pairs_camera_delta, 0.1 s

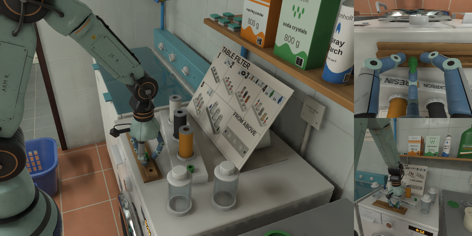R -96 122 959, 0 84 54, 16 -53 83, 30, tips 0 -23 147, 20 12 147, -20 11 146. Base. Camera 659, 0 -84 -54

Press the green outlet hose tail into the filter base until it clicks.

position x=+0 y=+0 z=+0 rotation rx=+0.1 ry=+0.1 rz=-0.1 thumb thumb_x=+0 thumb_y=+0 thumb_z=+0 index index_x=+0 index_y=+0 index_z=+0 middle middle_x=+0 middle_y=+0 middle_z=+0 | base forward=+0 left=+0 turn_left=+0.0
